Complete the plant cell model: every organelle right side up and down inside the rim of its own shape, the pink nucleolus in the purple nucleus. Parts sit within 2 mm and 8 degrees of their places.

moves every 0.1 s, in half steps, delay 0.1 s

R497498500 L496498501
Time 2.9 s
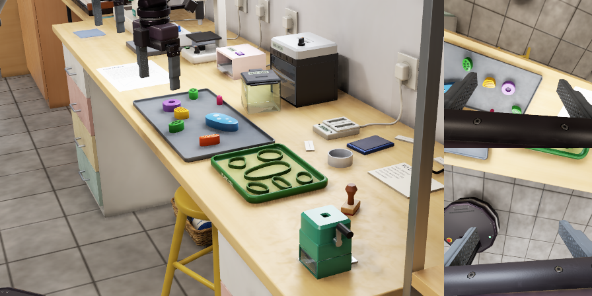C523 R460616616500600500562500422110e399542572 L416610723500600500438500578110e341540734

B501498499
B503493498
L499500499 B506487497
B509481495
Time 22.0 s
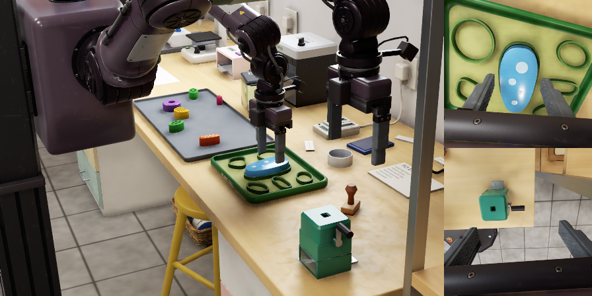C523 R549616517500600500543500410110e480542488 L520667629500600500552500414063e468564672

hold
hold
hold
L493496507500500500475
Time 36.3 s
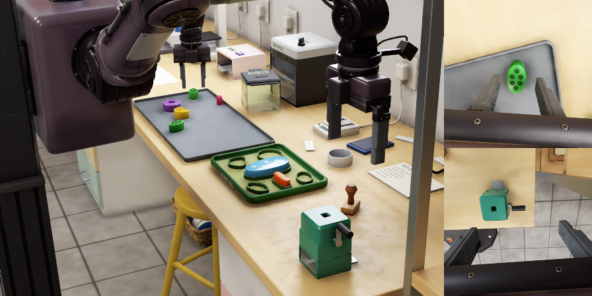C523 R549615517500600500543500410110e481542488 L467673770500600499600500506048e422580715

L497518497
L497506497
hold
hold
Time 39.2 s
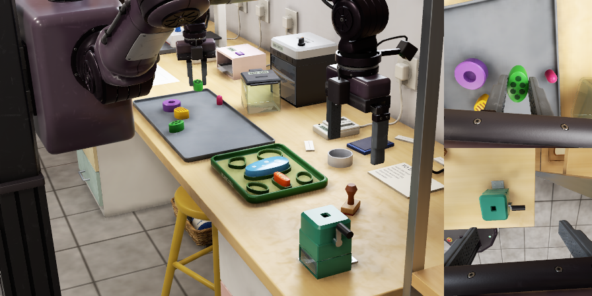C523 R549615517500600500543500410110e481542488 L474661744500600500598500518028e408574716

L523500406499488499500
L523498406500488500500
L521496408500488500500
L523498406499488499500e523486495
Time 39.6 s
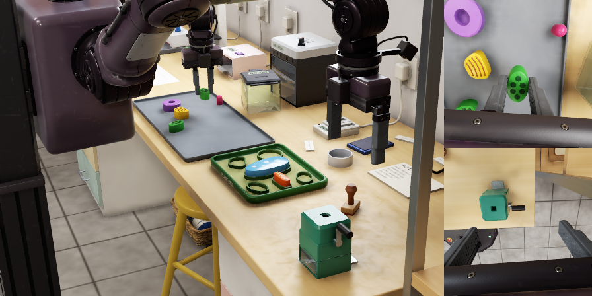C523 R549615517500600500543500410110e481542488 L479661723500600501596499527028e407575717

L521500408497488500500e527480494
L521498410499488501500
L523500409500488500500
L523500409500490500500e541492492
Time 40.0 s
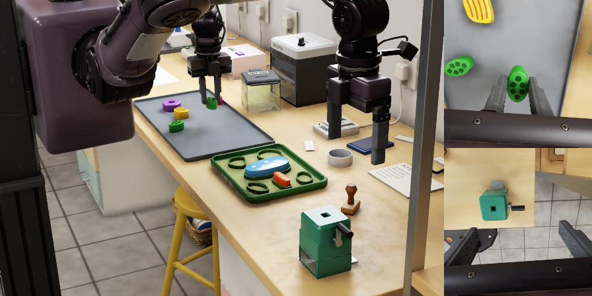C523 R549615517500600500543500410110e481542488 L484661706500600501594500535028e414572715

L523498409499490499500e549478485
L521498408499488499500e552478483
L520498409500488500500e556490481
L521500410499488501500e559494479
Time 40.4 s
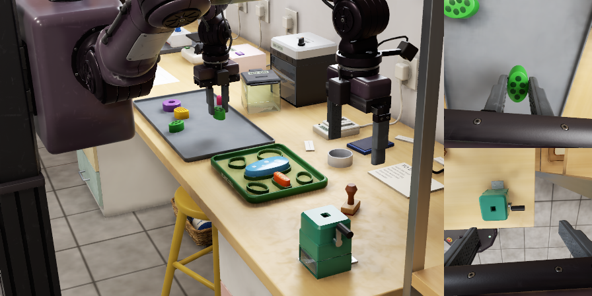C523 R549616517500600500543500410110e481542488 L490661683500600501590500544028e425569712

L521500410497488500500
L523498409499488499500e562486468
L521500410500488500500e569482459
L521498410500488500500e566486456
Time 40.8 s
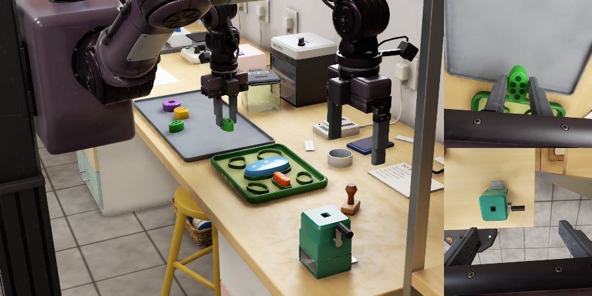C523 R549615517500600500543500410110e481542488 L496662662500600501585500552028e439566705

L521498410499488499500
L520498409499488499500
L519500410500488500500
L521498410500488500500
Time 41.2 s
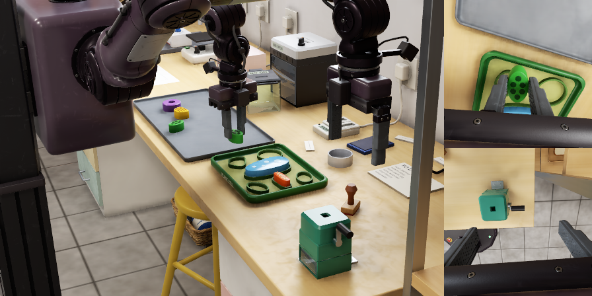C523 R549615517500600500543500410110e480542488 L500661644500600501581499559028e453566695

L520498409499488499500e556492433
L520498409499488499500e552482426
L521500410500488500500e549494426
L521500410500488500500e546508426
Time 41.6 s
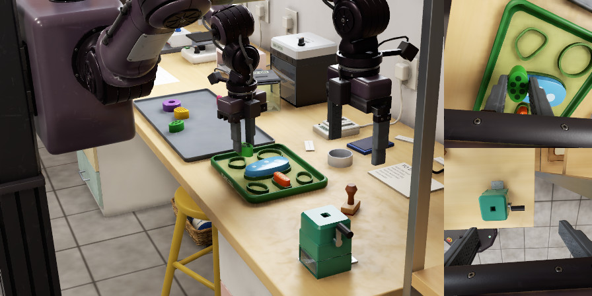C523 R549616517500600500543500410110e480542488 L506662621500600501574500567028e464565679

L521504410499490499500e542516424
L521510416499490499500e536518424
L513526443499492499500
L504538472
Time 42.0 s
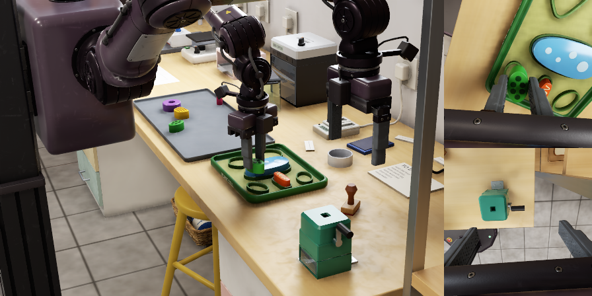C523 R549616517500600500543500410110e480542488 L510665606500600501570500572028e472569664

L499534493
L499522501500500500500
L497510503
hold
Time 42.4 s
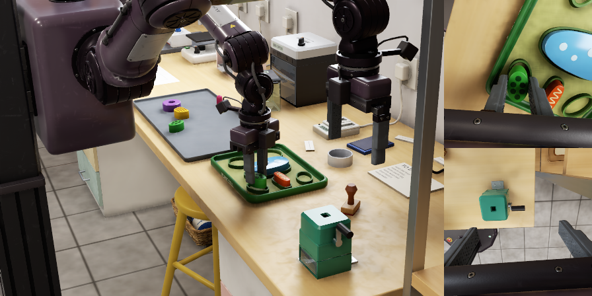C523 R549616517500600500544500410110e480542488 L510671605500600500569500572028e473572663

hold
hold
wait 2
L497500503
L498500504
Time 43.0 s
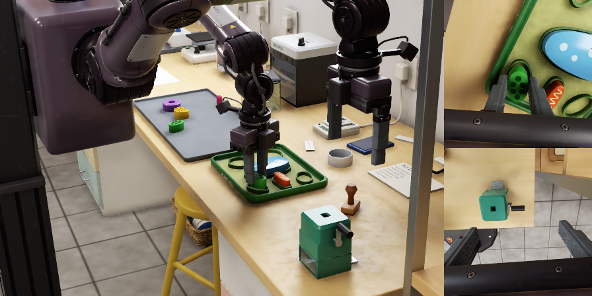C523 R549616517500600500543500410110e480542488 L510670606500600500569500572028e473572663

hold
hold
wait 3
L497502503499498499500
L497504503
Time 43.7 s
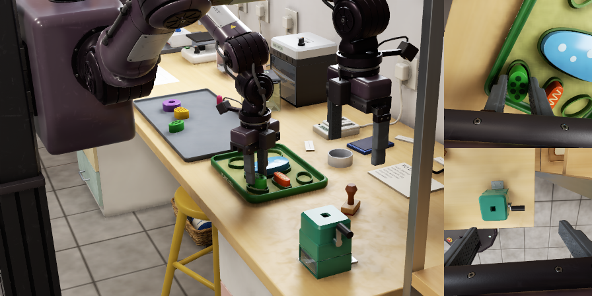C523 R549616517500600500543500410110e480542488 L510671606500600500569500573028e473572663

L499506501500500500500
L497506500
L497506500
L497506500
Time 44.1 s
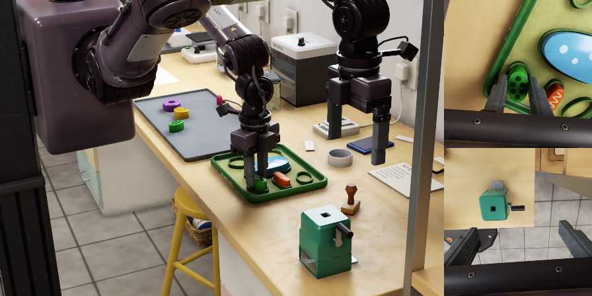C523 R549616517500600500543500410110e480542488 L511673606500600500569500572028e473573663

L497504500
L497502503
L497502503
hold
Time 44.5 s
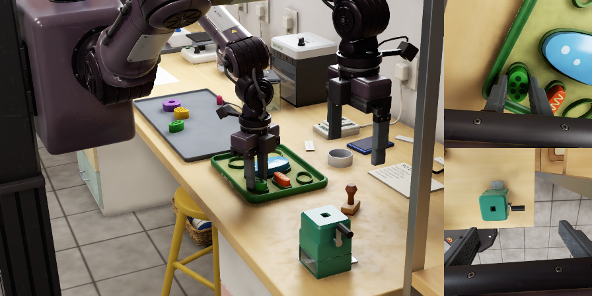C523 R549616517500600500543500410110e480542488 L510673606500600500569500572028e473574663

hold
L497500500500500500514
L497500500500500500507
hold
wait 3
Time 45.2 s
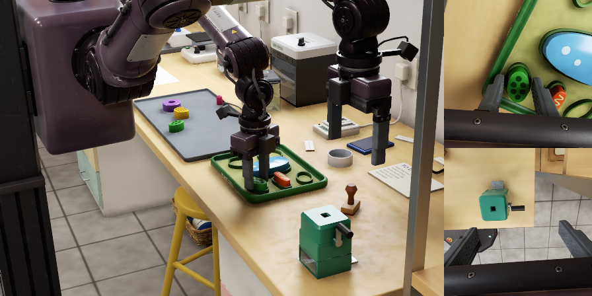C523 R549616517500600500543500410110e480542488 L510674606500600500569500572035e474574663

L497494503
L497490503
L499482501
L497472500
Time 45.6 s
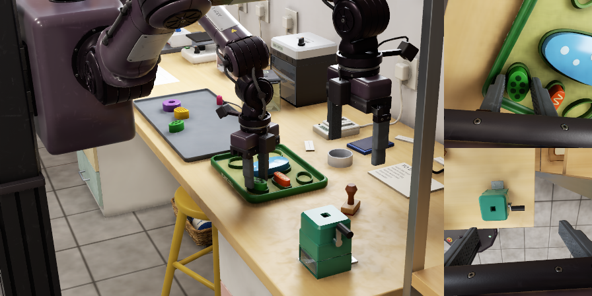C523 R549616517500600500543500410110e480542488 L510672606500600500569500572035e473573663

L497470500
L497478500
L497488500
hold
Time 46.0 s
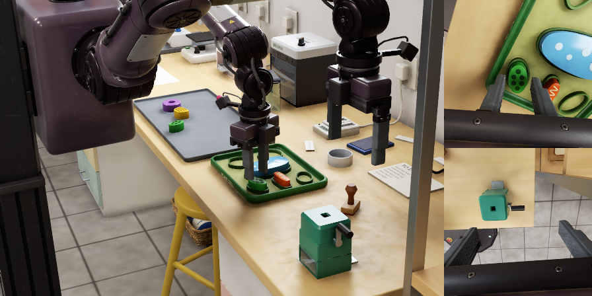C523 R549616517500600500543500410110e480542488 L510667606500600500569500572035e473571664

hold
hold
L494494508500500500519
L491490517
L486486529500502500500
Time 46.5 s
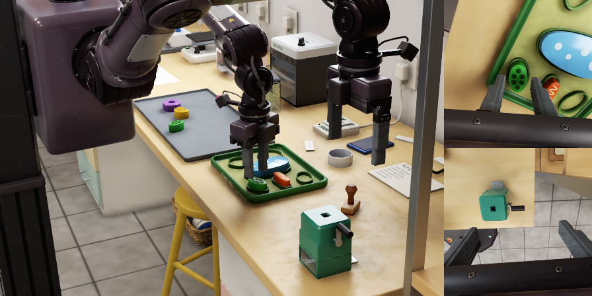C523 R549616517500600500543500410110e480542488 L510666607500600500569500572035e472570666

L480486543e483484535
L473488560500502500500e475482550
L468492572e467488562
L466496582500504500500e461494568
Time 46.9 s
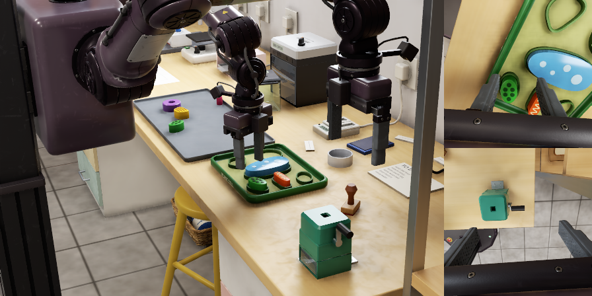C523 R549615517500600500543500410110e480542488 L504664620500600500570500571054e466567677

L463498587500504500500e454492569
L462500589500504500500e449492565
L460500587e445494561
L460498587500502500500
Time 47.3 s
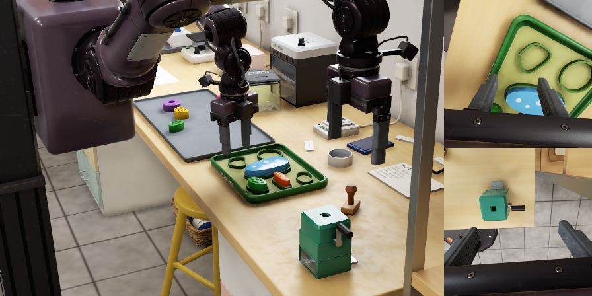C523 R549616517500600500543500410110e480542488 L498664637500600500572500569054e454565693

L462498589500504500500
L462500589
L460500587501502501500e434498544
L463500587501504501500e433500539
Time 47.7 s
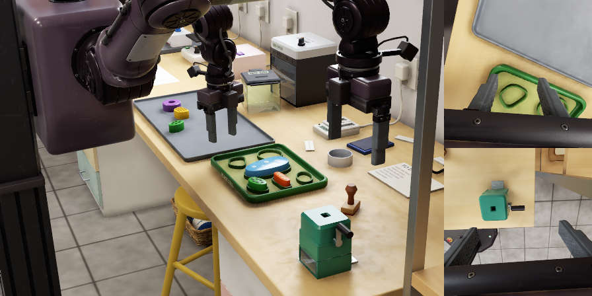C523 R549615517500600500543500410110e481542488 L489664657500600500574500568054e438565705

L463498587500504500500e427502536
L462500589500504500500e428506530
L462500589e425506528
L462500589500502500500
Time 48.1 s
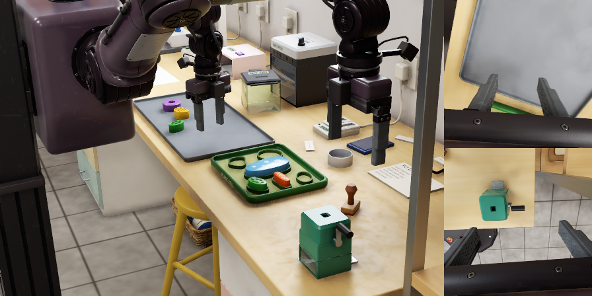C523 R549616517500600500543500410110e481542488 L480664679500600499576500565054e421566712

L460500590501504501500
L460500590
L462498589501502499500
L463498587501504499500e445512504
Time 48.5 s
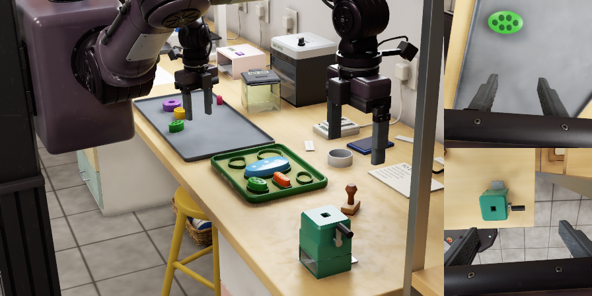C523 R549615517500600500543500410110e481542488 L473664696500600500577500564054e404570716

L460500587
L463498587500504500500
L463502585
L468512575501502501500
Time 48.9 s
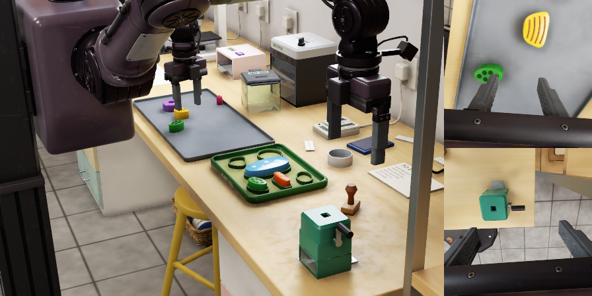C523 R549615517500600500543500410110e481542488 L464664718500600499579500561054e393574716

L473522562501502501500
L481534536
L491542511e506520503
L497532500e506518503
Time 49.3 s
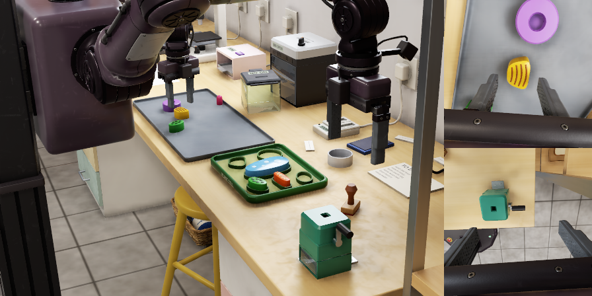C523 R549615517500600500543500410110e481542488 L460671727499600499580501560054e392578716

L499518499501500499500e504510502
L500506500
hold
hold
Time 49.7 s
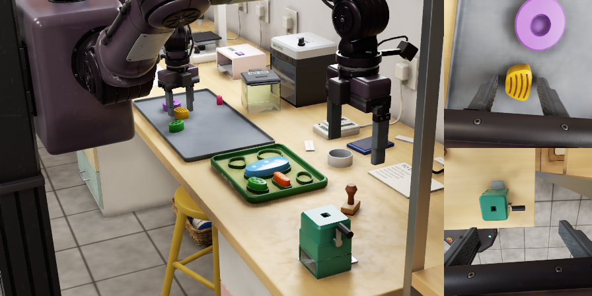C523 R549615517500600500543500410110e481542488 L460674727500600500580500560054e392579716

L499498499500500500468
hold
hold
hold
hold
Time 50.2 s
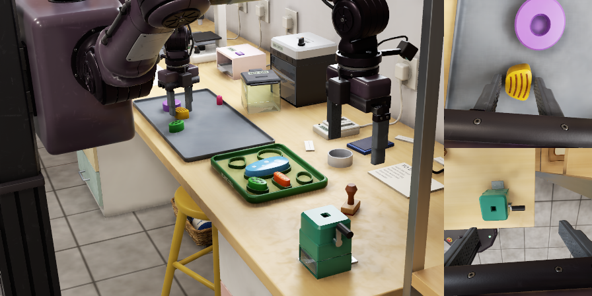C523 R549615517500600500543500410110e481542488 L460674727500600500580500560034e392579716

hold
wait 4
L497500497
hold
hold
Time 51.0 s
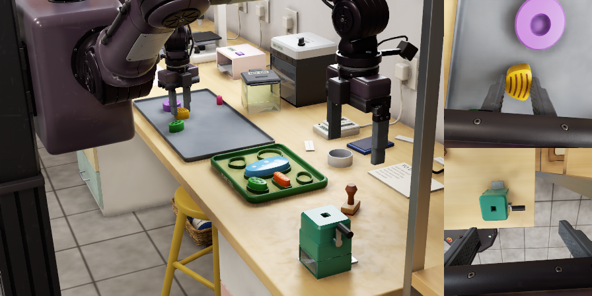C523 R549615517500600500543500410110e481542488 L460674727500600500580500560033e392579716

L499500499
hold
L499498499
L499490499
L499478499
L499458499
L502446493500502500500
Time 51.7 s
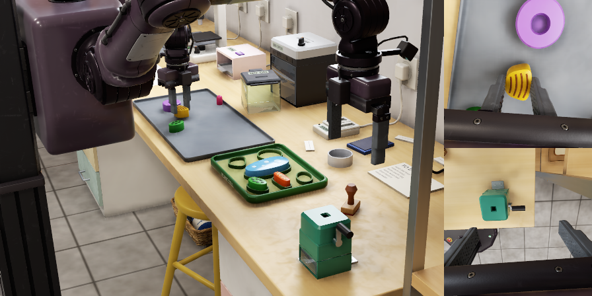C523 R549615517500600500543500410110e481542488 L460671726500600500580500560033e390579716

L516450467500508500500
L527462438500514500500
L534480421500518500500
L535494414500520500500
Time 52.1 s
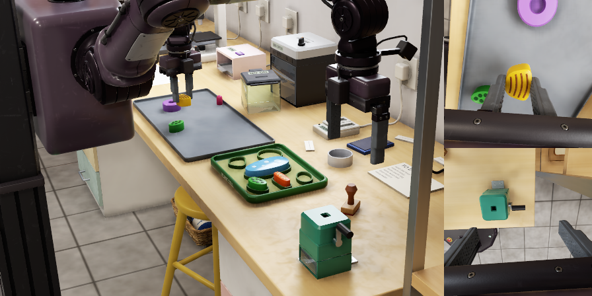C523 R549615517500600500543500410110e481542488 L465661715500600500585500552033e394576716

L535500414500520500500e558474499
L537500415500518500500
L538498414499518499500
L537498413497520500500
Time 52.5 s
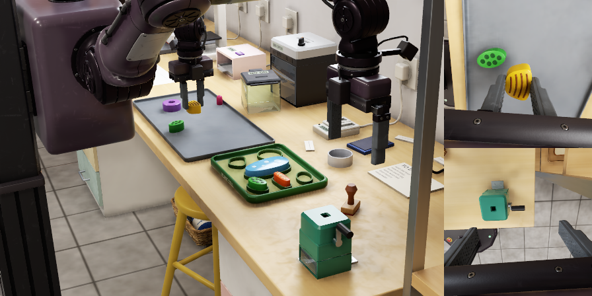C523 R549615517500600500543500410110e481542488 L474661696500600501592500539033e407571716

L537498413500520500500
L538498414500520500500
L538498414499520499500e578482475
L537500415499518499500e578484470
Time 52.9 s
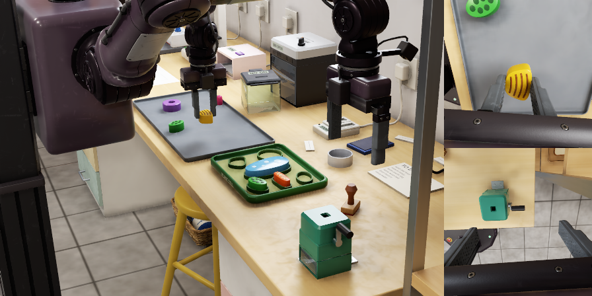C523 R549616517500600500543500410110e481542488 L483661676500600500597500525033e424568712

L537500415499518499500e578490467
L537500415500520500500e580492460
L537498415500520500500e577492454
L537498415499520499500
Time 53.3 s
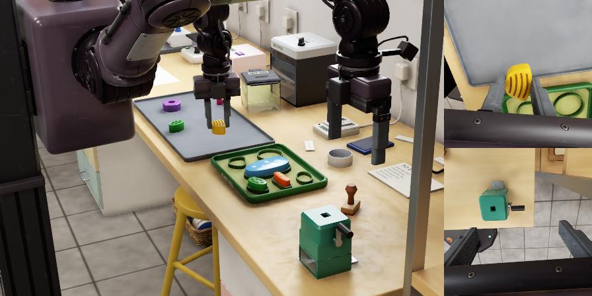C523 R549616517500600500543500410110e481542488 L491661660500600501599500512033e441565703

L537502418499518499500
L533510424500518500500
L522526447500512500500
L508540474499506499500
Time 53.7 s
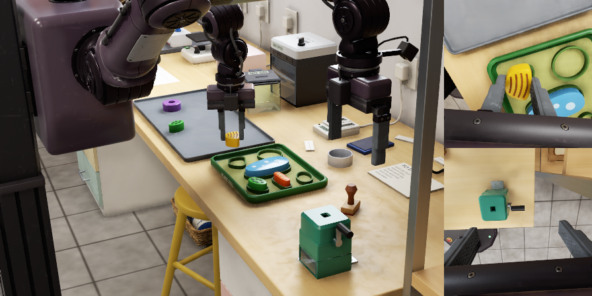C523 R549616517500600500543500410110e480542488 L499663642499600501600501498033e455567692

L502536493
L499522501
hold
L497502500
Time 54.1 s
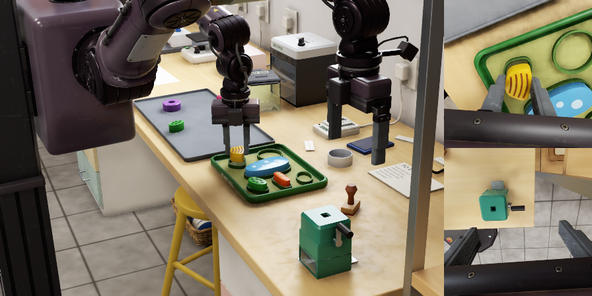C523 R549615517500600500544500410110e480542488 L500670640500600500600500496033e457571692

hold
hold
hold
hold
L497498503
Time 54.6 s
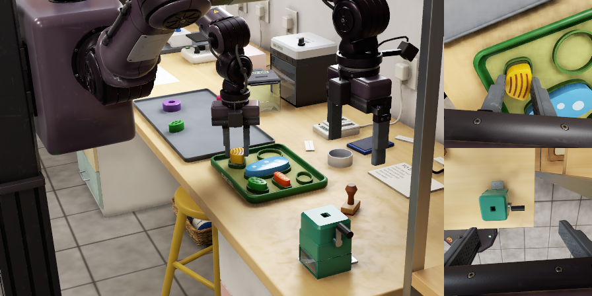C523 R549616517500600500543500410110e480542488 L500670640500600500600500496033e457571692

L497498503
L497498503
hold
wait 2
L497500500
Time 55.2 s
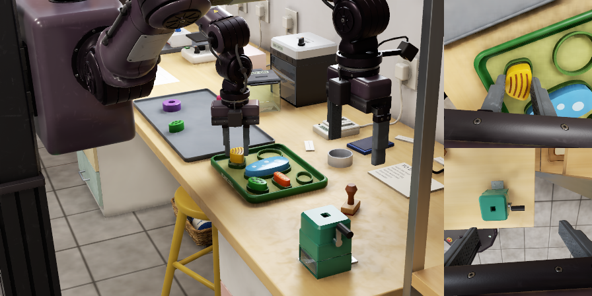C523 R549616517500600500543500410110e480542488 L500670640500600500600500496033e456571692

L496502501
L496504501
L497506500
L497506500
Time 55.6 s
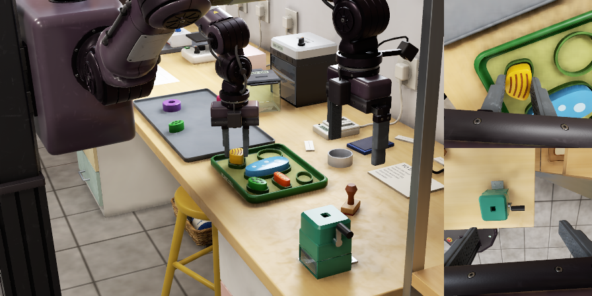C523 R549616517500600500543500410110e480542488 L500671640500600500600500496033e457571692

L499506501
L499506501
L497506500e504502496
L497506500e504500496
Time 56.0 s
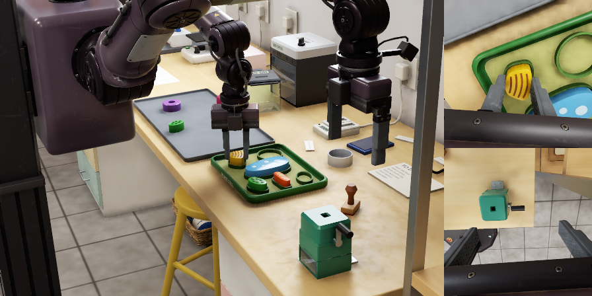C523 R549615517500600500543500410110e480542488 L500673640500600500600500496033e457572692

Le503500497
hold
hold
L499500501500498500514
L499500501500498500509
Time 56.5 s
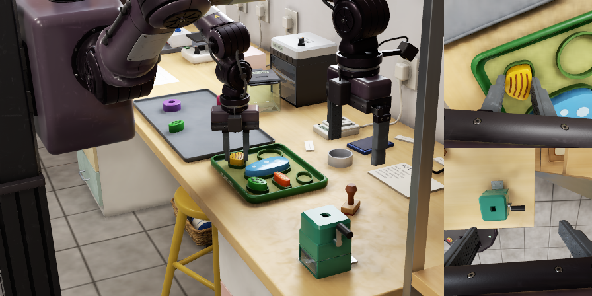C523 R549616517500600500543500410110e480542488 L500673640500600500600500497033e457572692

hold
hold
hold
L496492501
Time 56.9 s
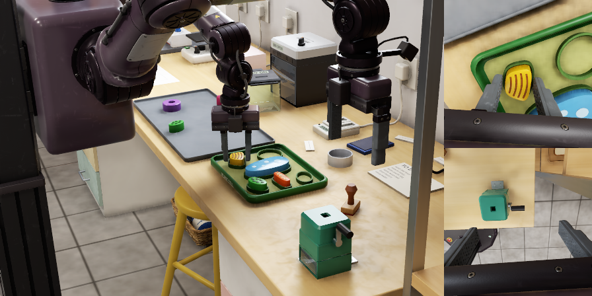C523 R549616517500600500543500410110e481542488 L500673640500600500600500497042e457572692

L496486501
L499476501
L499470501
L497474500
